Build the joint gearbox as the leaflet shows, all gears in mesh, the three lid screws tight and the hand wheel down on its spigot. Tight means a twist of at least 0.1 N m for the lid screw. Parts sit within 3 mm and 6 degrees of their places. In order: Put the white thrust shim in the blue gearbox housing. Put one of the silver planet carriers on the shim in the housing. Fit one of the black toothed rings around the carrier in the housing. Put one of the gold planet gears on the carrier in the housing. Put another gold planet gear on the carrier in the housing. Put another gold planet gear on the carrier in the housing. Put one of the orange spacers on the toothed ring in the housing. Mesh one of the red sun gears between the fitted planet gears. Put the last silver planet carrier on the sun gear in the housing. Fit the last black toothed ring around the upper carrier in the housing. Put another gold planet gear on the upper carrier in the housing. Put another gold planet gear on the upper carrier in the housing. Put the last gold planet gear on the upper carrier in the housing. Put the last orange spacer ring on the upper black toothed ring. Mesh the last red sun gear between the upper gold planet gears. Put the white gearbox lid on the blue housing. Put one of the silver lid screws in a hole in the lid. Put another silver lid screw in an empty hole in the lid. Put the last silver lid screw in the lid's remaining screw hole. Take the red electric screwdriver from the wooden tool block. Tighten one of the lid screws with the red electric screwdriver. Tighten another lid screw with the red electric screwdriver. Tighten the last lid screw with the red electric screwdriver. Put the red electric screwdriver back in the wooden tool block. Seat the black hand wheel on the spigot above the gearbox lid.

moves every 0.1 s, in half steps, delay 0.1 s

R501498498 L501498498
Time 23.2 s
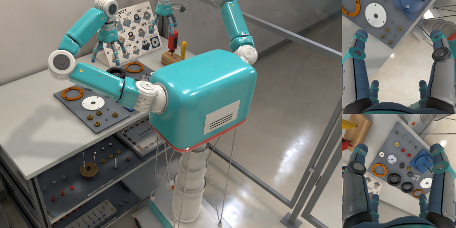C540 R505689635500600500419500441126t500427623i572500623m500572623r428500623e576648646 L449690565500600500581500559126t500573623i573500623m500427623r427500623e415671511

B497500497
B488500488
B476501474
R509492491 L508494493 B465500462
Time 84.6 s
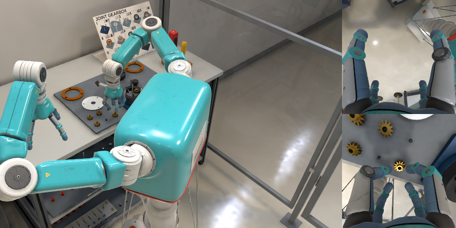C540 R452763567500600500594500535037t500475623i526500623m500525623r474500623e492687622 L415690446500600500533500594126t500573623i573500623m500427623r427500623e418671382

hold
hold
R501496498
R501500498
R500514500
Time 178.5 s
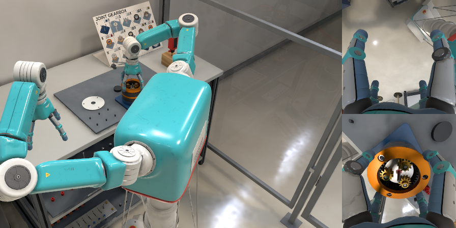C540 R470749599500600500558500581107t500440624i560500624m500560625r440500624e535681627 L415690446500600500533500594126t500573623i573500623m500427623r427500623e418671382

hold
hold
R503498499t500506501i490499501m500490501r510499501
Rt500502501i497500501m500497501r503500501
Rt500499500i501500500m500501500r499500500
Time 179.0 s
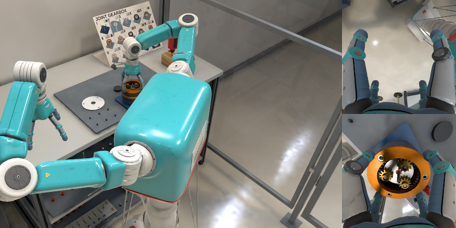C540 R470749599500600500559500581103t500441625i558500625m500558625r442500625e535681627 L415690446500600500533500594126t500573623i573500623m500427623r427500623e418671382

Rt500494500i505500500m500506500r494500500
Rt500492500i506500500m500507500r493500500
Rt500494499i505500499m500505499r495500499
Rt500497499i504500499m500503499r497500499
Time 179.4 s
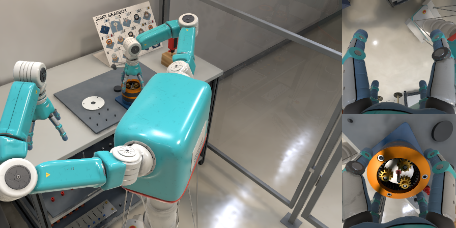C540 R470749599500600500558500581118t500434624i564500625m500565625r435500625e535681627 L415690446500600500533500594126t500573623i573500623m500427623r427500623e418671382

Ri503500499r498500499
R502492501t500505500i499500499m500500499r501500499
R504464506500502500500t500514499i490500499m500491499r510500499
R513438515500506500500t500512499
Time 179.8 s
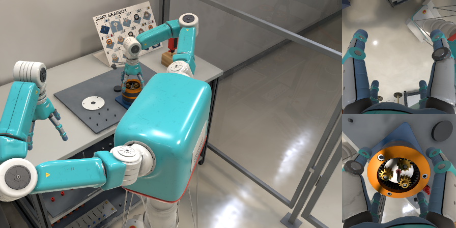C540 R470747600500600500559500581111t500439624i562500624m500563624r437500624e537680627 L415690446500600500533500594126t500573623i573500623m500427623r427500623e418671382

R538450542500510500500t500508499i489500499m500490499r511500499
R561476571500512500500t500504500i489500500m500490500r511500500
R573492583500512500500t500504500i488500500m500489500r512500500
R575498584500510500500t500505500i487500500m500488500r512500500
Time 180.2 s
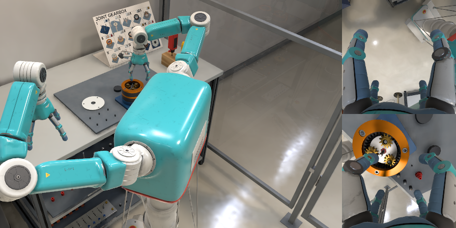C540 R482740613500600500565500576089t500448623i549500623m500550623r451500623e553674621 L415690446500600500533500594126t500573623i573500623m500427623r427500623e418671382

R572500583500512500500t500506500i488500500m500489500r512500500e566488463
R564504579501512498500t500507500i488500500m500488500r512500500
R544530556503510499500t500508500i488500500m500488500r512500500
R519558529502506501500t500509500i488500500m500488500r512500500
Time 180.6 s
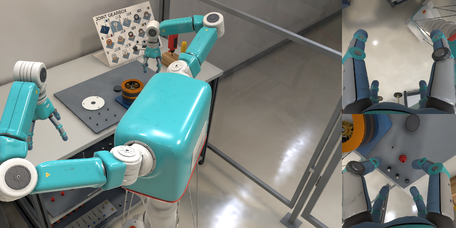C540 R495744629500600500572500570068t500456623i535500623m500537624r465500623e564672614 L415690446500600500533500594126t500573623i573500623m500427623r427500623e418671382

R504566511500504500500t500512500i488500500m500487500r512500500
R499564502t500512500i488500500m500487500r512500500
R499558497t500512500i489500500m500487500r512500500
R502546496t500512500i494500500m500494500r506500500
